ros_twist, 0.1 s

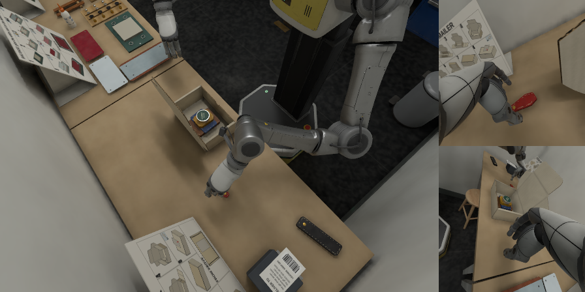R 472 -270 943, 0 0 -100, 53 85 0, 31, tips 15 27 134, 25 74 136, 7 74 135, -11 74 131. L 684 260 873, 3 -9 -100, -97 -23 -1, 53, tips 11 -4 134, 16 -98 135, 7 -47 80, -11 -44 72. Base. Camera 775 445 1654, -21 -34 -91, -78 62 -5

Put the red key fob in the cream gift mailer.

right_twist: {linear: {x: 0.000, y: 0.000, z: 0.000}, angular: {x: 0.00, y: 0.00, z: 0.00}}
right_gripper: {position: 0.031}
right_thumb: {thumb_x: 0.000, thumb_y: 0.000, thumb_z: 0.000}
right_index: {index_x: 0.000, index_y: 0.000, index_z: 0.000}
right_middle: {middle_x: 0.000, middle_y: 0.000, middle_z: 0.000}
right_ring: {ring_x: 0.000, ring_y: 0.000, ring_z: 0.000}
left_twist: {linear: {x: 0.003, y: 0.007, z: -0.020}, angular: {x: 0.00, y: 0.00, z: 0.00}}
left_gripper: {position: 0.053}
left_thumb: {thumb_x: 0.000, thumb_y: 0.000, thumb_z: 0.000}
left_index: {index_x: 0.000, index_y: 0.000, index_z: 0.000}
left_middle: {middle_x: 0.000, middle_y: 0.000, middle_z: 0.000}
left_ring: {ring_x: 0.000, ring_y: 0.000, ring_z: 0.000}
cmd_vel: {linear: {x: 0.000, y: 0.000}, angular: {z: 0.00}}
